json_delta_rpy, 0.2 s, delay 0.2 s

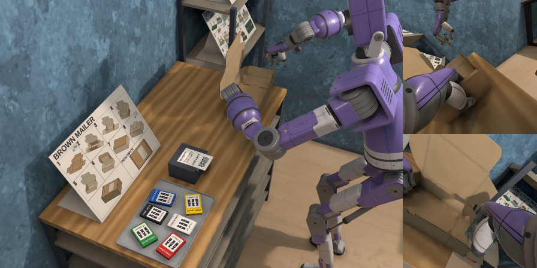R 465 -265 933, 4 0 -100, 100 6 4, 0, tips 21 44 80, 17 46 124, 6 44 74, -10 40 66. L 494 9 847, 0 -7 -100, 5 100 -7, 3, tips 17 -44 122, 22 -63 125, 4 -62 124, -13 -61 121. Base. Camera 67 1389 2067, 30 -66 -68, -91 -41 0

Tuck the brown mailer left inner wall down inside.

{"right": {"position": {"x": 1.2, "y": -24.4, "z": -9.6}, "rotation": {"roll": -0.2, "pitch": 0.7, "yaw": 1.0}}, "left": {"position": {"x": -7.3, "y": 3.8, "z": 0.4}, "grip": 0.00, "thumb": {"thumb_x": -1.5, "thumb_y": -0.1, "thumb_z": 0.5}}}
